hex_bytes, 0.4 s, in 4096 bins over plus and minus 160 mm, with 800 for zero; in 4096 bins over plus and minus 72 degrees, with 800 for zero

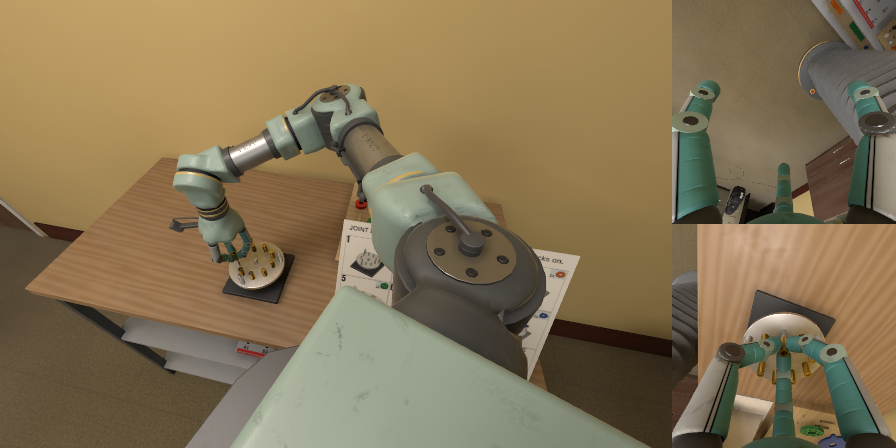R -247 570 413, 0 100 0, 37 0 93, 6, tips 0 -11 145, 9 5 146, -10 6 146. L -426 245 -158, 0 100 0, 53 0 85, 142, tips 0 82 147, 71 -41 147, -71 -41 147. Base. Head -58 48. Camera 673, 0 74 67, 100 0 0

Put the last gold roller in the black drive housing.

7FA800827800800800FFF800800800800800800800800800800800800800800800000800800800800800800800800800800800800800800
